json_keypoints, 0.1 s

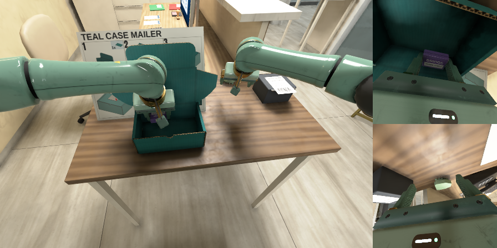R 733 -288 76, 55 -17 -82, 30 95 0, 100. L 595 29 65, 34 0 -94, 0 100 0, 55. Base. Head -8 48. Camera 192 -11 462, 66 -9 -74, -14 -99 0
{"right": {"points": [667.4, -267.7, 174.5, 715.6, -345.4, 76.3, 751.1, -231.0, 76.3]}, "left": {"points": [554.7, 29.0, 177.8, 595.4, 66.1, 64.9, 595.1, -8.6, 64.9]}, "base": [0.0, 0.0, 0.000], "head": [-0.138, 0.838]}

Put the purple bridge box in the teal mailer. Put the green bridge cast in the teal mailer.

{"right": {"points": [667.3, -267.6, 174.8, 715.4, -345.5, 76.7, 751.2, -231.2, 76.7]}, "left": {"points": [554.3, 28.4, 143.3, 595.5, 60.3, 30.4, 595.1, -4.5, 30.6]}, "head": [-0.135, 0.838]}
